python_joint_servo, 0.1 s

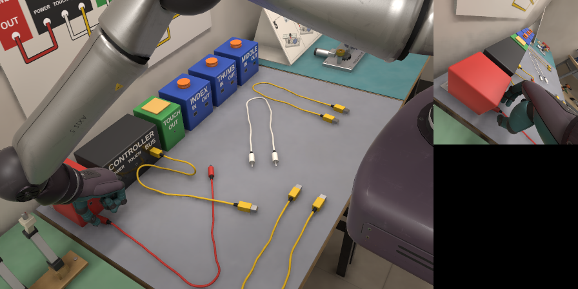R joints -22 79 31 60 114 -78 -32, 563 261 837, 2 3 -100, 20 -98 -2, 25, tips 15 27 124, 23 67 125, 6 67 125, -10 40 66, -22 39 59. Torso joints 788. Base. Camera 43 451 1394, 55 -54 -64, -75 -66 -8
arm.servo_j([-0.392, 1.380, 0.547, 1.054, 1.982, -1.369, -0.553])
arm.gripper.move(0.025)
arm.move_thumb(0.015, 0.027, 0.124)
arm.move_index(0.023, 0.067, 0.125)
arm.move_middle(0.006, 0.067, 0.125)
arm.move_ring(-0.010, 0.040, 0.066)
arm.move_little(-0.022, 0.039, 0.059)
torso.move(0.788)
base.move(0.000, 0.000, 0.000)

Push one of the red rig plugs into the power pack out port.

arm.servo_j([-0.405, 1.432, 0.537, 0.996, 1.973, -1.362, -0.552])
arm.move_middle(0.006, 0.066, 0.125)
arm.move_little(-0.021, 0.039, 0.059)
